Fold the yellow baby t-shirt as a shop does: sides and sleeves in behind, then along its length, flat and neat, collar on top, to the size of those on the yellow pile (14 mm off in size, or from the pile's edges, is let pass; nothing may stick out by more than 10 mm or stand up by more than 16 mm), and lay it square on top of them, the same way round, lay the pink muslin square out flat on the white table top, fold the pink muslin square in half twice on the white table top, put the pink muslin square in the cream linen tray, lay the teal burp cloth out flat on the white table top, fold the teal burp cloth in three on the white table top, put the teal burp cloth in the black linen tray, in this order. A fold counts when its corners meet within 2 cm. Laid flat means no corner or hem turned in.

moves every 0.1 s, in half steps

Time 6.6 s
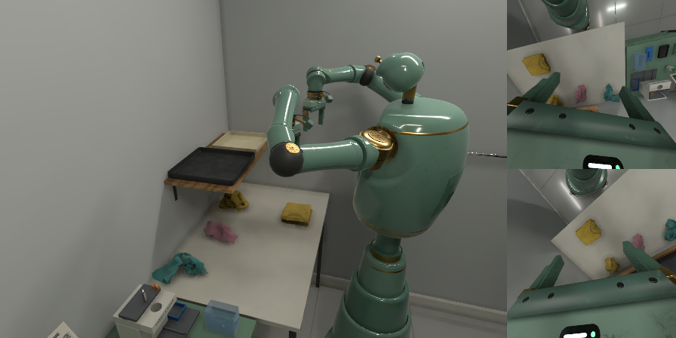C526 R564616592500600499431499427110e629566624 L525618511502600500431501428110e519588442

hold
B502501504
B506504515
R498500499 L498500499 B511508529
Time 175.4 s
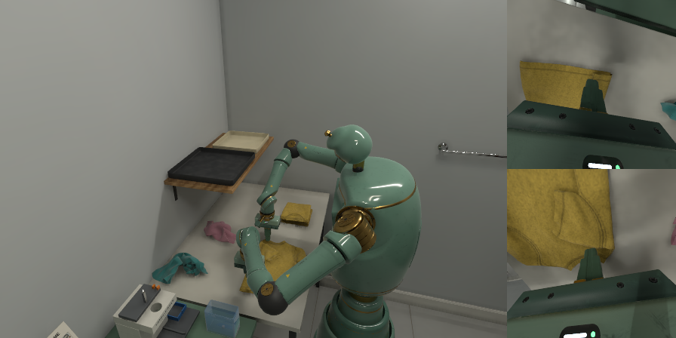C526 R512743553500600499405500530000e544646603 L492741486501600499405501532000e509686417

B457516500
B465513500
B479507500
hold
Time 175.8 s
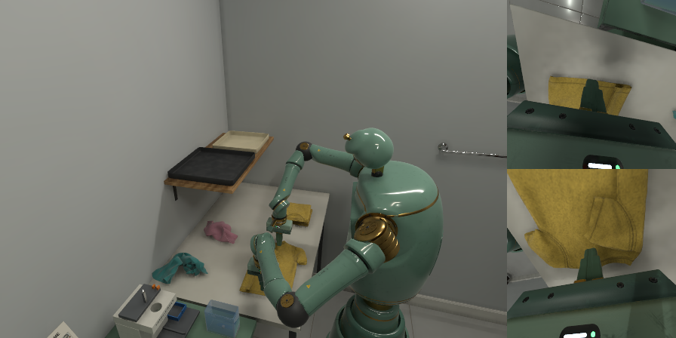C526 R523742545499600499405500530000e556646594 L503741478500600499405500532000e521686408

hold
L499500502
hold
hold
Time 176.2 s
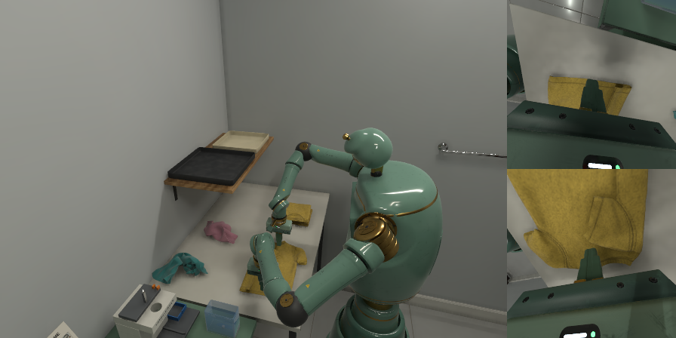C526 R522742545500600499405500530000e556646593 L502741478500600499405501532000e521686407

hold
hold
R508496498500500500514 L507496500
R519492496500500500508 L513494501500500500514
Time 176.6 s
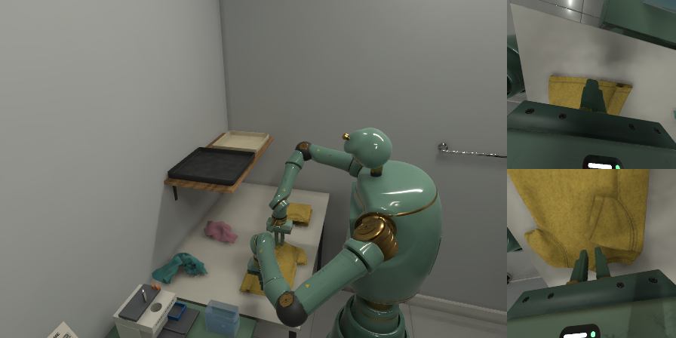C526 R523742545500600499405500530014e556645594 L503741478501600499405501532000e521686407

R525488495501500503500 L518492502501500503508
R528488494501500503496 L519492503
R529486495 L522492502
R532486495 L524490504500500500506
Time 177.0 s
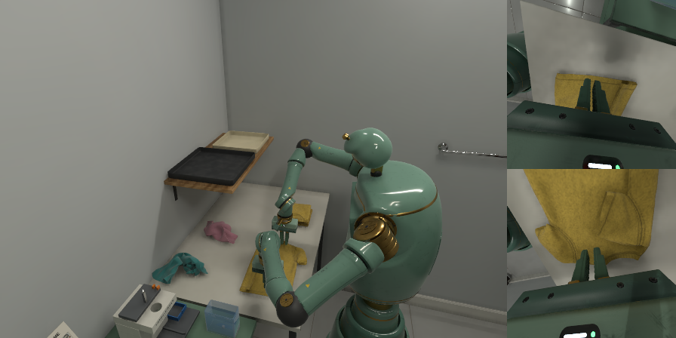C526 R528740544498600499405499530010e558643595 L507739479499600499405499532006e521686407

R536486492502500501504 L527490503
R538484493502500501507 L528490504501500503500
R538484493 L528490504
R538486493499500502503 L528490504500500500506
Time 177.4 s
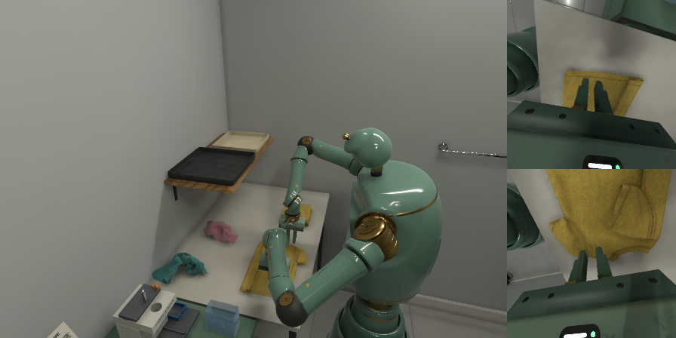C526 R537736542497600500405497530020e559640597 L513737480498600500405498532018e521685406

R538486493 L528490504500500500500
R538484493501500503504 L528488504
R536484492 L527488506501500503500
R536486492502502501503 L526490505501500503506
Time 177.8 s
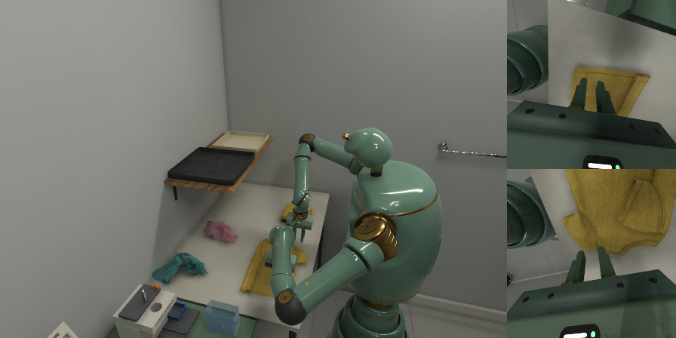C526 R545733541495600500405496530027e561637598 L519735481496600500405497532024e520684407

R533486493 L524490504
R530486493500500500504 L524490504500500500506
R528488494500500500500 L521492504
R525490495502500501503 L518494502
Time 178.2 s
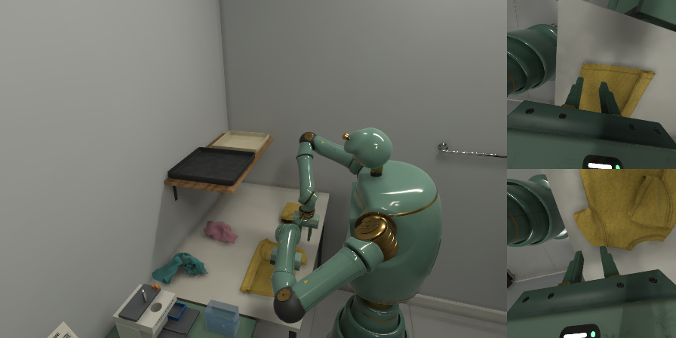C526 R550731540495600500405495531031e561635598 L523733481496600500405496532030e519683408

R519490496 L513496501
R516492498 L512496500
R510496499 L509496501
hold
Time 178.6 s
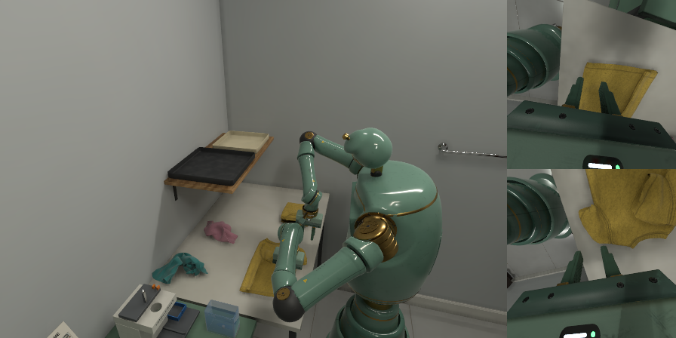C526 R553729539494600501405494531034e561634598 L525732482496600500405496532030e519683408

hold
L500500500
R501500498
R501506498499500502500 L500506500
R499512497 L501514498
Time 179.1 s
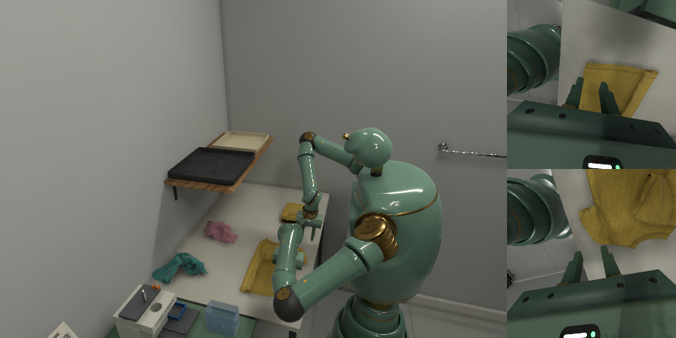C526 R553730539494600501405494531034e561635598 L525733482496600500405496532030e519683409

R498518499501500503500 L504520498501500503500
R498522499501500503506 L504524498
R499524497501500503500 L504526498
R498524496501500503500e489514488 L501528498
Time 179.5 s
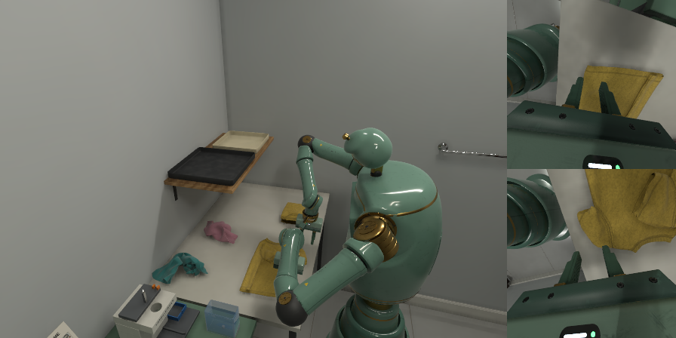C526 R553735538492600501405492531040e559638597 L526739481495600500405495532030e521687408

R498526496502500504500 L504530498
R498526496 L504528498e515524495
R498526496500500504500 L504528498
R499526497 L503526499
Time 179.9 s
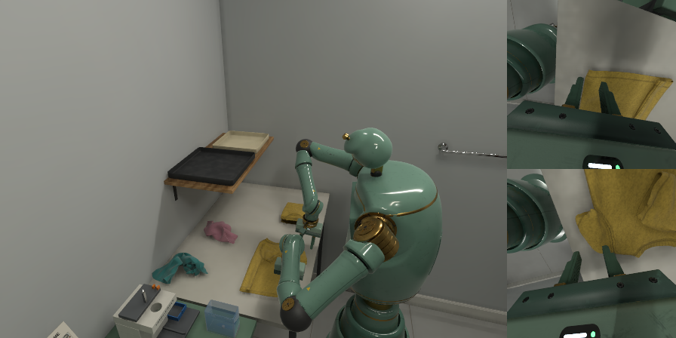C526 R552741538490599502405489531040e557643594 L526745481495600500405495532030e524691407

R501524498501500503500 L503522499
R501522498 L503520499
R500520500 L501518498
R500520500 L500514500
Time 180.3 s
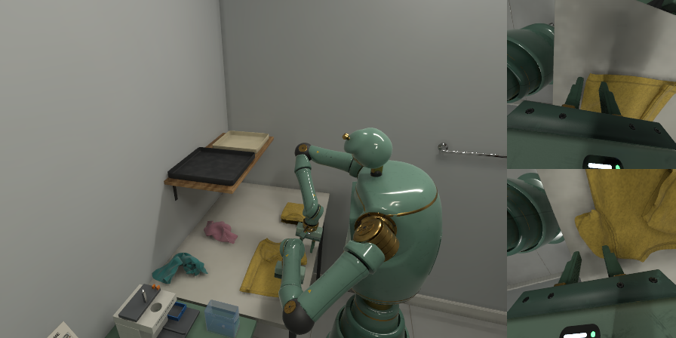C526 R552746538489599502406489531040e556647593 L526749481495600500405495532030e525694407

R500520500 L500512500
R500520500 L502514501
R500518500 L501512498
R502516501 L501510498
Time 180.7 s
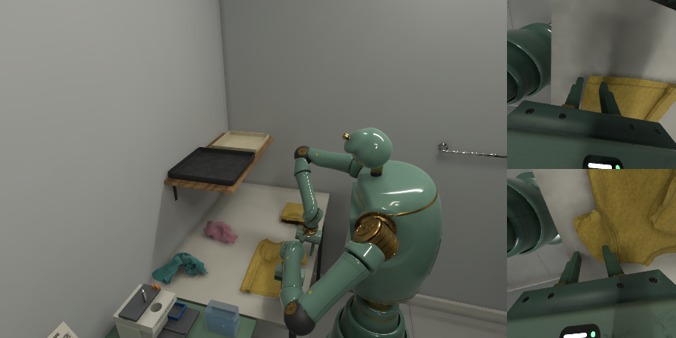C526 R552750538489599502406489531040e555650593 L527752481495600500405495532030e526695407

R503512499 L500508500
R501508498 L500506500
R500504500
R500502500
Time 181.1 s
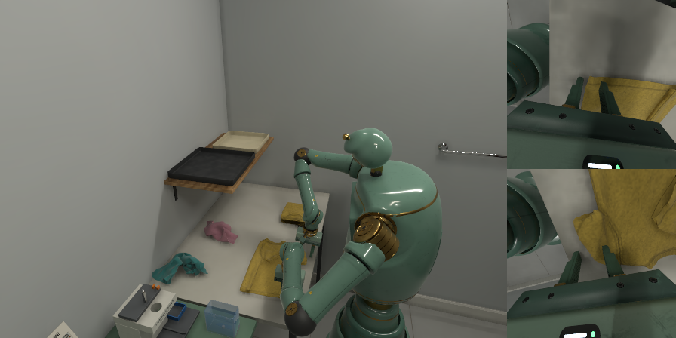C526 R552752538489599502406489531040e555652592 L526753481495600500405495532030e527696407

hold
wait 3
R500500500 L502502501
R500502500
L500502500
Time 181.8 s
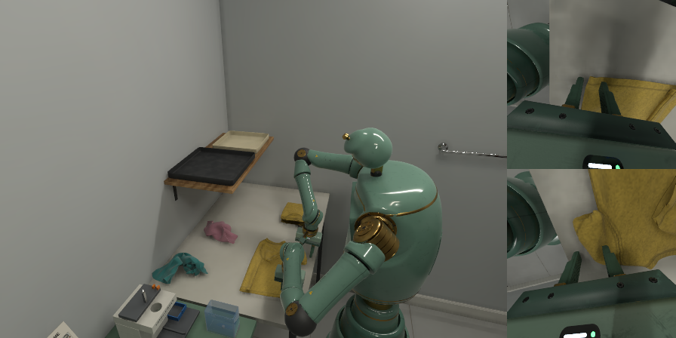C526 R552752538489599502406489531040e555653592 L527754481495600500405495532030e527696407

R502502501 L501504498
R500504500 L501504498
R500504500500500500494 L500504500500500500496
R497502501 L497504501
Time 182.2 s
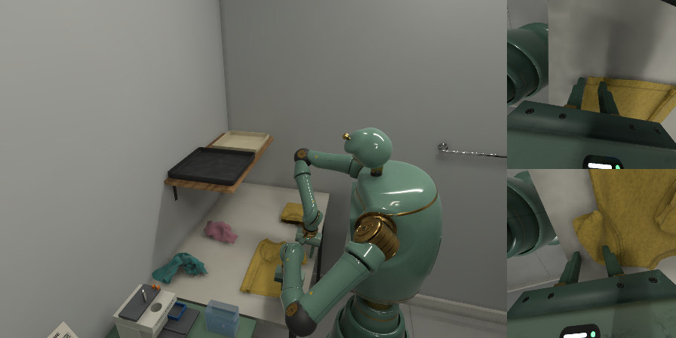C526 R552753538489599502406489531040e555653592 L526754481495600500405495532026e527696407

R494502501500500500489 L497502501500500500495
R494502501 L496502502
R494502501500500500494 L497502501501500498494
R493500503 L494502501
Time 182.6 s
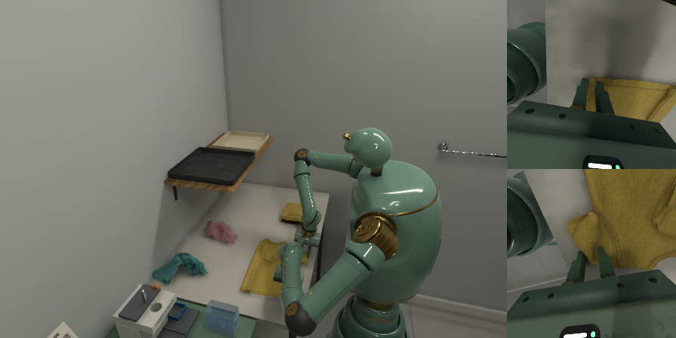C526 R551754538489599502406489531023e555653592 L526754481495600501405495532015e527696407

R493500503500500500491 L496504500498500499497
R493500503 L494504501
R493502503500500500496 L494502501500500500496
R492504502 L494502501
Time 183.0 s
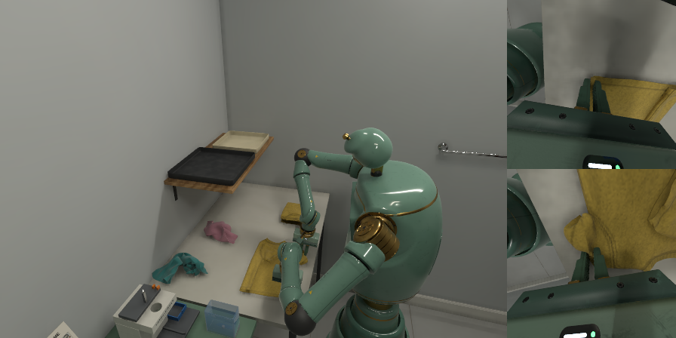C526 R549754539489599502406489531010e555653593 L525754481495600500405495532007e527696408

R494504501500500500497 L496502500500500500497
R493502503 L494502501
R493502503500500500495
L496502502
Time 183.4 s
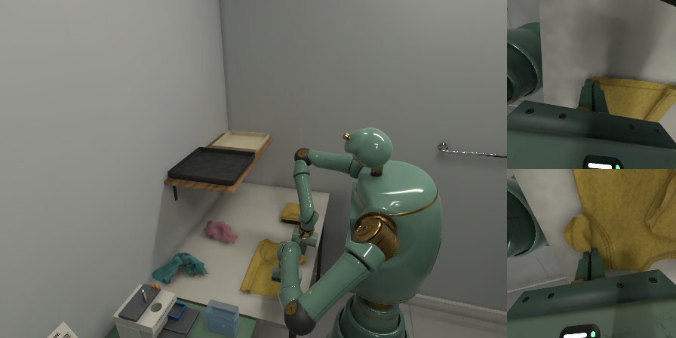C526 R548754539489599502405489531003e555653593 L524754482495600500405495532002e527696408

R497502501
L497502501
hold
hold
R497498501499500497500 L497500501499500497500
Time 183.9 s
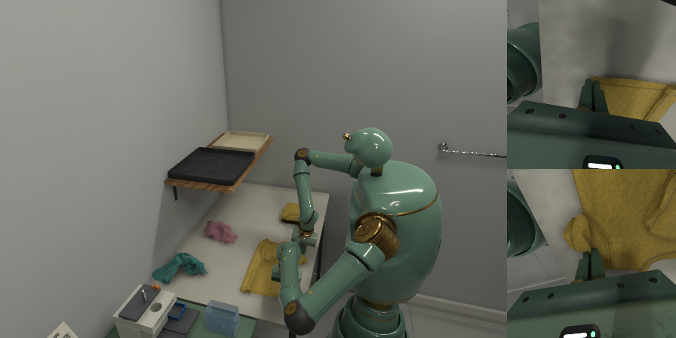C526 R548754539489599502405489531003e555653593 L524754482496600500405496532002e526696408

R494492501498500496500 L497496501
R492486502499500494500 L494494501498500496500
R493482503498500492500 L496490502497500493500
R493480503498500492500 L496488502498500492500
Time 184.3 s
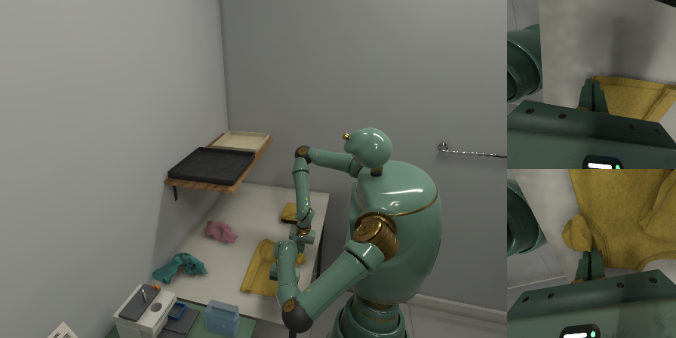C526 R546751539494600501405494531003e556651594 L523752482500600499405500532002e525695409

R493478503498500492500e509492513 L496488502498500492500
R492478502497500491500 L494488501498500492500
R492480502497500491500e511498516 L496488502498500492500
R491482503497500491500 L496490500495500492500
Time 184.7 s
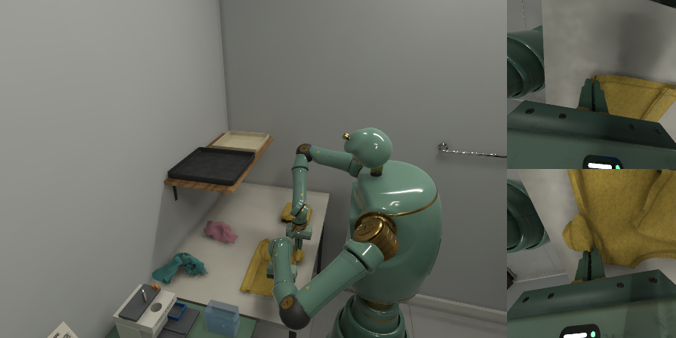C526 R544747540500600499405500531003e558649597 L522750482505600498405506532002e523693410

R491484503497500491500 L496492500495500492500
R491486503498500492500 L494494501498500492500
R488488504498500492500 L494494501498500492500
R488488504497500491500 L494494501497500491500
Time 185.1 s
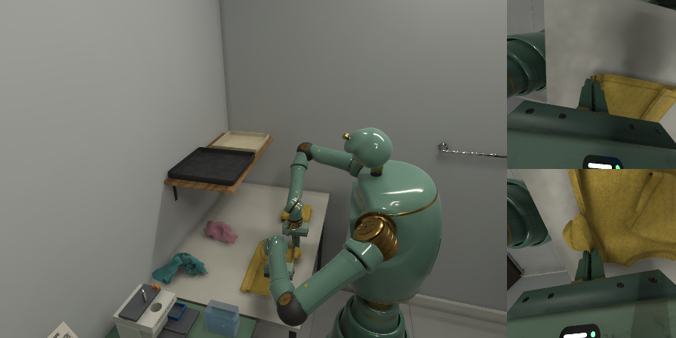C526 R542744541507600497405508531003e559648598 L520749482512599495406513532002e522691412

R485488505497500491500 L495494504497500491500
R485488505498500489500 L495494504498500492500
R485488505498500489500 L493494503498500492500
R482490505497500491500 L492494502497500491500
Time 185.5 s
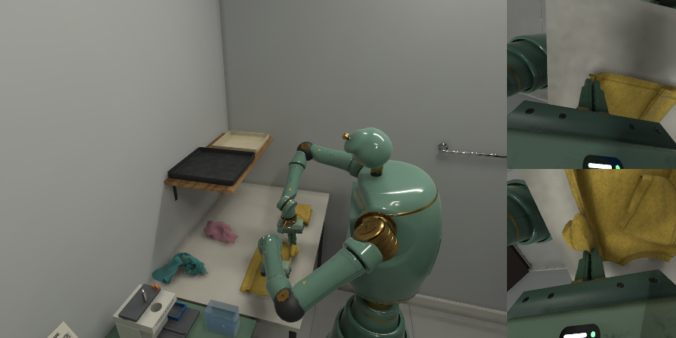C526 R538741542515599494406516530003e559647598 L519748483519598493407520532002e520690414

R482490505497500491500 L492494502497500491500
R482492505497500491500 L492496502497500491500
R483492504497500491500 L492496502497500491500
R482494505498500489500 L494496501497500491500
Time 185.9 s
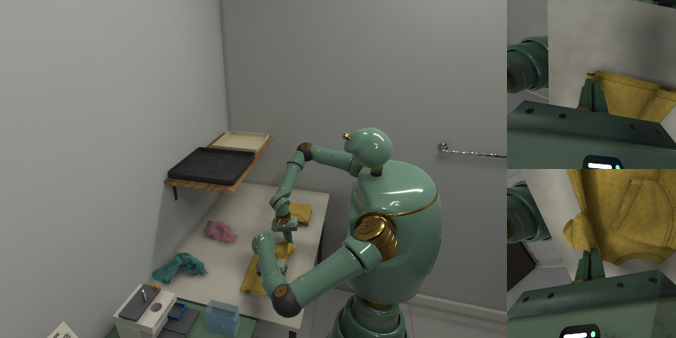C526 R534740543522597492407523530003e558648597 L517747484525596491409527531002e519689417

R481496507498500489500 L493498503498500492500
R481500507497500491500 L493498503498500492500
R481502504497500491500 L492498502497500491500
R480502506497500491500 L492500502497500491500
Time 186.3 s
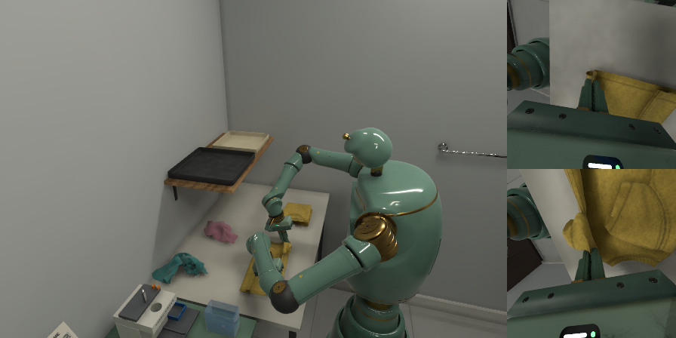C526 R530740544529595490409531529003e557650595 L515747484532594489411534530002e517688419

R478504508497500491500 L491502503497500491500
R478508508497500491500 L491504503497500491500
R480510506498500492500 L491504503497500491500
R480510506498500492500 L492504502497500491500
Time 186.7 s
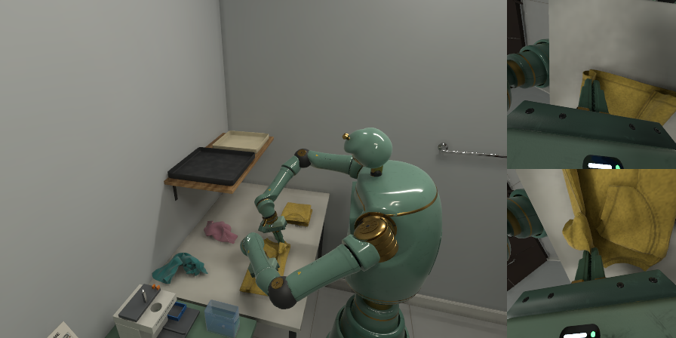C526 R525742546535593488412537528003e554653592 L513748485539591486414541530002e516688423

R481510504498500492500 L493504503497500491500
R483510504497500493500 L493504503497500491500
R485510505497500493500 L494504501497500491500
R488510504497500493500 L494504501498500492500
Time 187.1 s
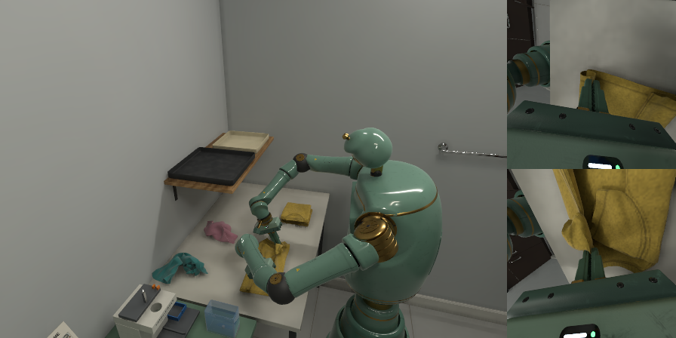C526 R521744547541590485414543528003e552657587 L511749485545588484417548528002e516687427

R489512502497500493500 L496506502498500492500
R491512503499500494500 L494506501497500493500
R491514503500500493500 L496506500497500493500
R492514502497500493500 L497506501497500493500
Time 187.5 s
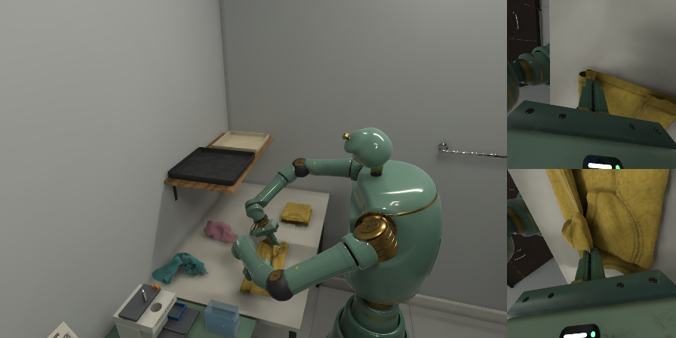C526 R519746548545588485416547527003e551661583 L510750486549585483419552528002e515688431

R493514500497500493500 L497506501497500493500
R493512503499500494500 L497506501497500493500
R494512501 L497504501499500494500
R494510501499500497500 L500504500
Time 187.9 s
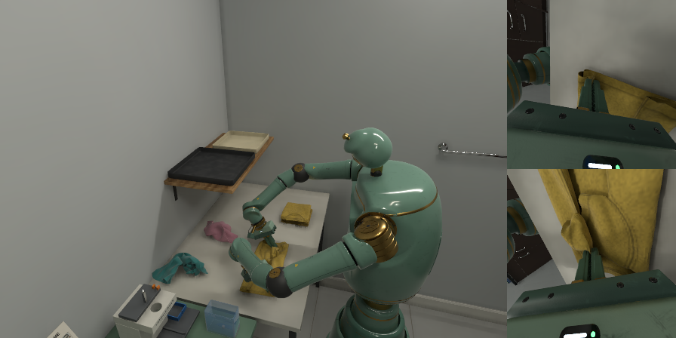C526 R517750548548586483418551526003e550666578 L509751486554582481422557527002e515688434

R497508501499500497500 L500502500499500497500
R500504500
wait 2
L500500500
hold
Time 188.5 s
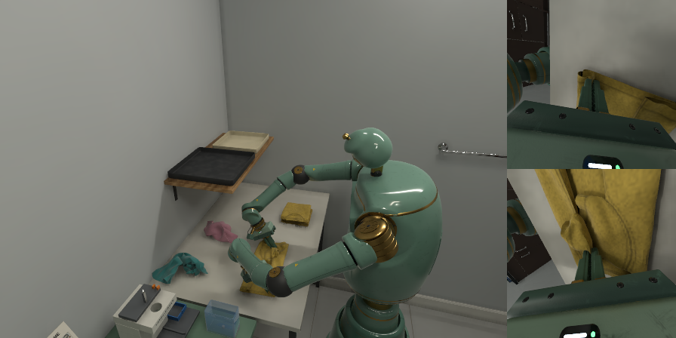C526 R517751548549585483419552526003e549667577 L509752486555582481423558526002e515688435

hold
hold
R503498499500500500515
R503498499500500500508
R506498499
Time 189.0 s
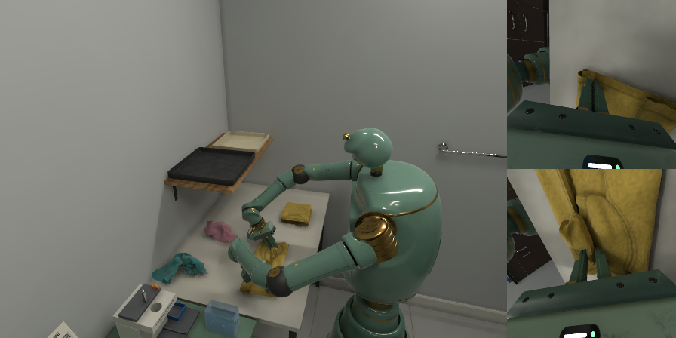C526 R517750548549585483419552526011e549667577 L509752486555582481423558527002e515689435

R507496497
R506496499500500500505
R503494499
R500494500
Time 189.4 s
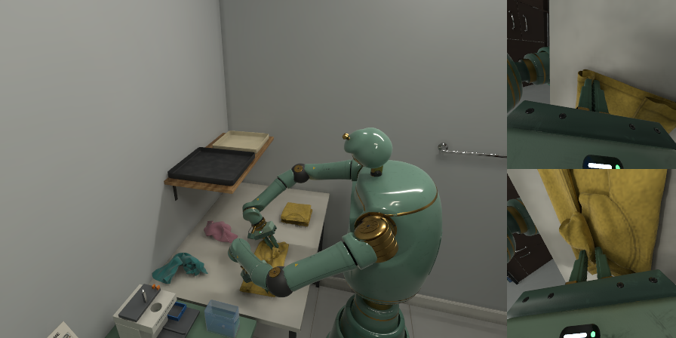C526 R518750548549585483419552526016e549666578 L509752486555582481423558527002e515689435

R494492501
R489490502
R485488505
R481486507
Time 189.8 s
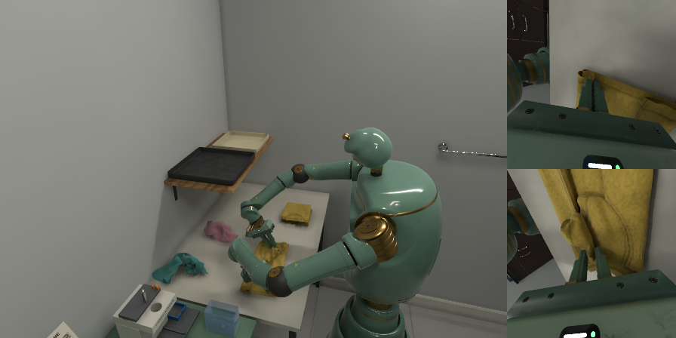C526 R515748549549585483419552526016e549666576 L509752486555582481423558526002e515689435

R484484506
R488484504
R491484503
R497482501
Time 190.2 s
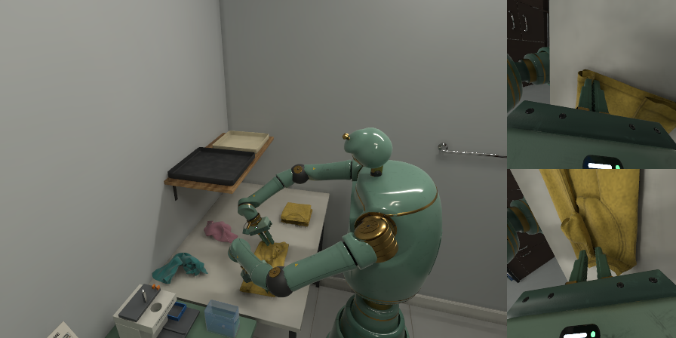C526 R513744550549585483419552526016e548665574 L509752486555582481423558526002e515689435

R503480499501500506496e504484527
R508480498503500509500
R514478497505500515500
R516478494505500518500
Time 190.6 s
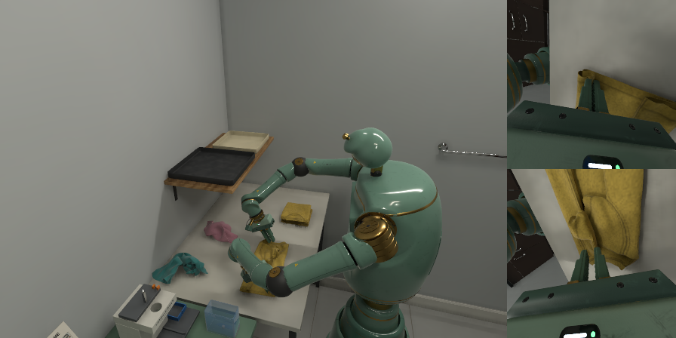C526 R514740549542590486415544527012e550660582 L509752486555581481423558527002e515689435

R519476493506500520497
R519476493506500523500
R520476494506500523500
R520478494506500523500
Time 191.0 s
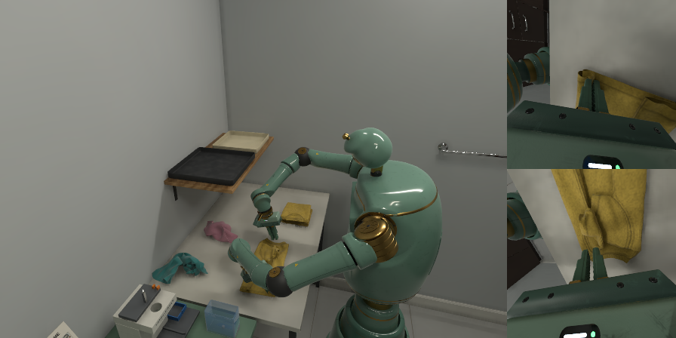C526 R518735548526596490408528529008e554651592 L509752486555581481423558526002e515689435

R519480493508500522492
R517480492506502520500
R516482494505502518500
R514486497505500515500
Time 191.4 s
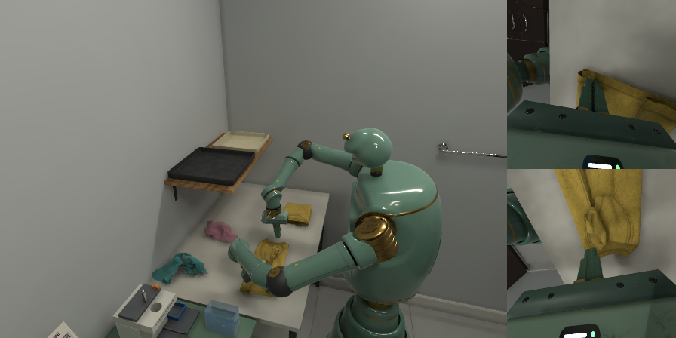C526 R522732546511599495406512531000e558645597 L509752486555581481423558526002e515689435

R511490498502500511500
R506494499501500506500
hold
hold
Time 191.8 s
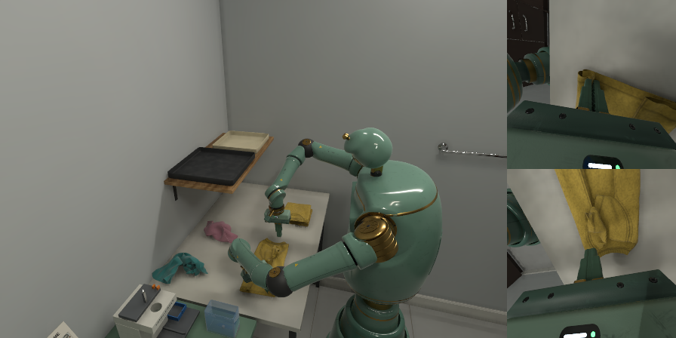C526 R523731546508600496405509531000e559644598 L509752486555582481423558527002e515689435

L503498499500500500505
L506496499500500500508
L506496499
L504496498500500500505
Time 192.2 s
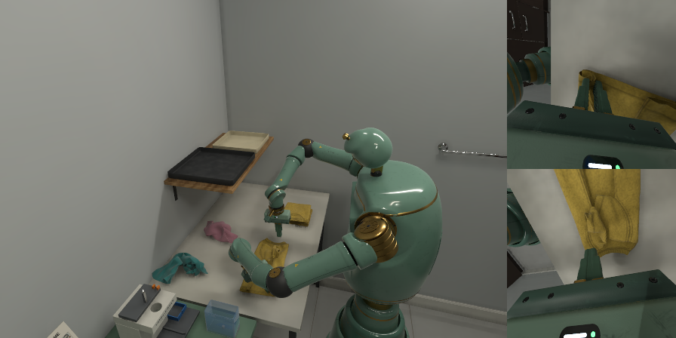C526 R523731546508600496405509531000e559644598 L510751486555582481423558526015e515688434

L504496498
L504496498
L500494500
L494492501
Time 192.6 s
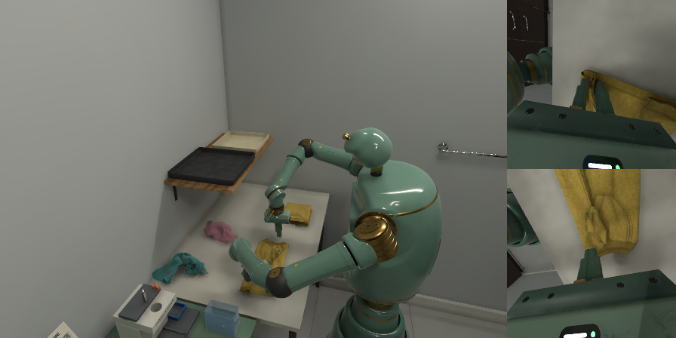C526 R523731546508600496405509531000e559644598 L510750486555581481423558527015e515688434

L488490504
L485488505
L484486506
L485486505
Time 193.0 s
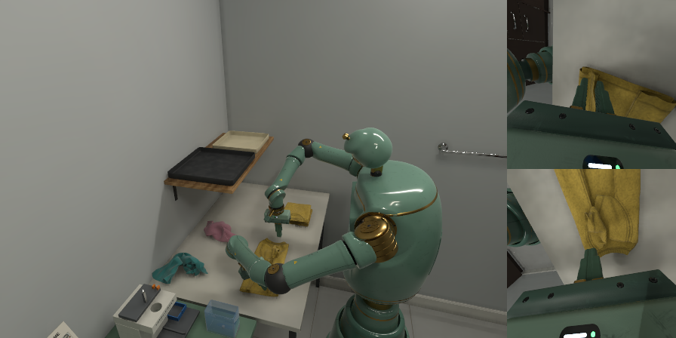C526 R523731546508600496405509531000e559644598 L507748487555581481423558526015e514686436

L488484504
L491484503
R501498498 L497484501499498502500
L501482498500498504504
